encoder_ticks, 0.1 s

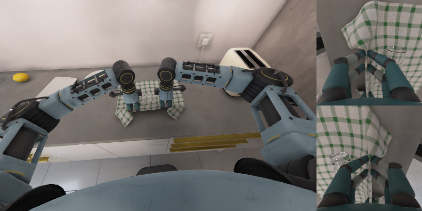R joints 81 32 -88 102 82 -89 -110, 445 -81 68, 0 0 -100, -100 0 0, 0, tips 18 -7 131, 19 9 131, -19 9 132, -19 -7 132. L joints 68 30 -73 102 72 -98 -112, 448 79 68, 0 -1 -100, 100 1 0, 0, tips 18 1 131, 19 -14 131, -19 -16 130, -19 0 129. Torso joints 761. Base. Camera 125 -8 539, 56 -6 -83, -11 -99 0
2968,2412,1045,3214,2979,1038,800,0,18,-7,131,19,9,131,-19,9,132,-19,-7,132,2821,2389,1213,3207,2872,929,775,0,18,1,131,19,-14,131,-19,-16,130,-19,0,129,761,0,0,2048

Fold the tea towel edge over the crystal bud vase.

2991,2387,1064,3147,3001,1015,756,0,19,9,122,19,-16,117,-19,-16,118,-19,18,117,2856,2360,1230,3137,2891,910,734,0,18,-16,121,19,12,118,-19,6,120,-19,-19,117,761,0,0,2048
